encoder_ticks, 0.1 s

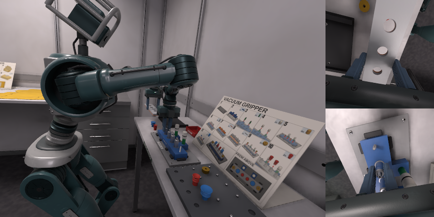R joints 106 16 -111 99 -77 72 -13, 420 -20 51, 0 0 -100, 100 3 0, 17. L joints 98 55 -91 118 -83 93 -27, 396 215 104, -1 0 -100, -100 -1 1, 56. Torso joints 369. Base. Camera 149 -727 345, 31 92 -24, 95 -29 10
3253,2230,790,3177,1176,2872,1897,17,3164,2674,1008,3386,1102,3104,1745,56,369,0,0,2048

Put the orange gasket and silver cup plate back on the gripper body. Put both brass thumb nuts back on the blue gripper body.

3251,2230,790,3177,1175,2871,1898,32,3165,2673,1009,3386,1103,3105,1745,50,369,0,0,2048
